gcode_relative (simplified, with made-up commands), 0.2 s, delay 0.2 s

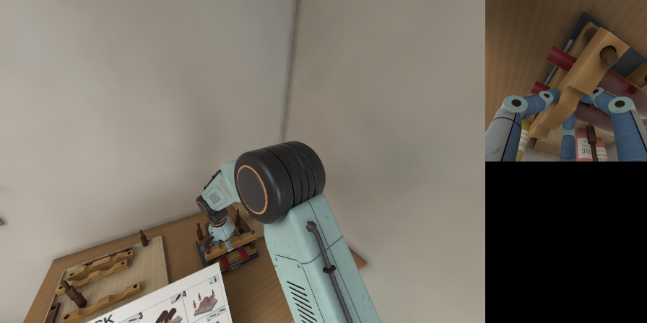R 508 8 139, 7 -19 -98, 100 3 7, 29, tips 0 -18 147, 19 16 148, -19 16 148. Base. Camera 50 168 743, 80 -41 -44, -45 -89 0

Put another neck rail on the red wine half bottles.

G91 G1 X0.0 Y0.0 Z0.0 A0.0 B0.0 C0.0 S15.7
M100 (thumb) 0.0 -20.9 12.2
M100 (index) 9.5 18.9 8.1
M100 (middle) -10.1 19.4 8.3
